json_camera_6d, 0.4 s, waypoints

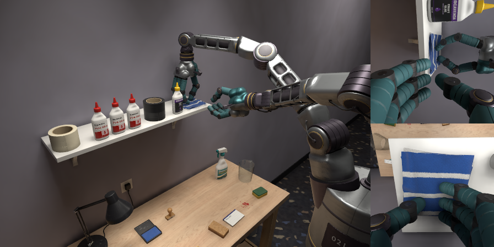R 12 -160 1542, 1 91 42, -75 28 -59, 28, tips 0 -30 232, 37 27 235, 0 27 234, -37 27 234. L 170 -112 1377, -61 -2 79, -20 -96 -18, 8, tips 0 21 232, 37 -15 235, 0 -15 235, -37 -15 235. Camera 2103, -1 -91 -42
{"right": {"position": [0.012, -0.160, 1.542], "rotation": [0.656, 0.307, -0.689, -0.755, 0.281, -0.593], "gripper": 0.028, "thumb": [0.000, -0.030, 0.232], "index": [0.037, 0.027, 0.235], "middle": [0.000, 0.027, 0.234], "ring": [-0.037, 0.027, 0.234]}, "left": {"position": [0.170, -0.112, 1.377], "rotation": [-0.770, 0.268, -0.579, -0.199, -0.963, -0.181], "gripper": 0.008, "thumb": [0.000, 0.021, 0.232], "index": [0.037, -0.015, 0.235], "middle": [0.000, -0.015, 0.235], "ring": [-0.037, -0.015, 0.235]}}

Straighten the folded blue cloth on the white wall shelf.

{"right": {"position": [0.011, -0.162, 1.541], "rotation": [0.655, 0.306, -0.691, -0.755, 0.282, -0.592], "gripper": 0.037, "thumb": [0.000, -0.033, 0.232], "index": [0.037, 0.031, 0.234], "middle": [0.000, 0.031, 0.235], "ring": [-0.037, 0.032, 0.235]}, "left": {"position": [0.169, -0.112, 1.377], "rotation": [-0.770, 0.269, -0.579, -0.199, -0.963, -0.182], "gripper": 0.007, "thumb": [0.000, 0.020, 0.232], "index": [0.037, -0.016, 0.235], "middle": [0.000, -0.015, 0.234], "ring": [-0.037, -0.015, 0.235]}}
